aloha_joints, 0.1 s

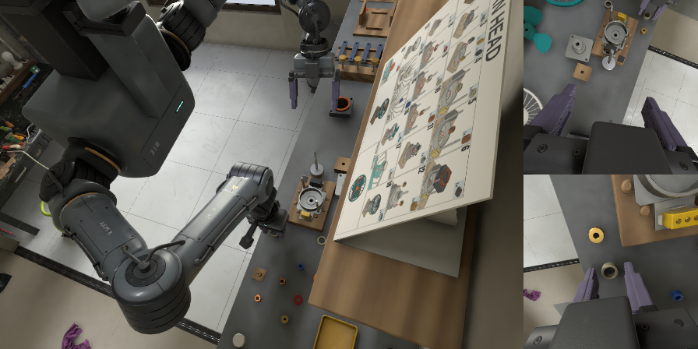R joints 104 25 -118 121 -65 0 92, 374 -111 25, 0 0 -100, 100 0 0, 38. L joints 119 66 -105 127 -62 24 80, 412 190 218, 9 -49 -87, -98 -18 0, 94. Torso joints 457. Base. Camera 631 -364 907, -34 40 -85, 91 35 -20
[2.073, 1.154, -1.828, 2.213, -1.084, 0.425, 1.394, 1.00, 1.816, 0.445, -2.061, 2.104, -1.135, 0.007, 1.605, 0.40, 0.457, 0.000, 0.000, 0.000]

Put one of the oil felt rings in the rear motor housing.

[2.073, 1.154, -1.828, 2.212, -1.083, 0.425, 1.394, 1.00, 1.798, 0.441, -2.069, 2.096, -1.127, -0.013, 1.598, 0.40, 0.457, 0.000, 0.000, 0.000]
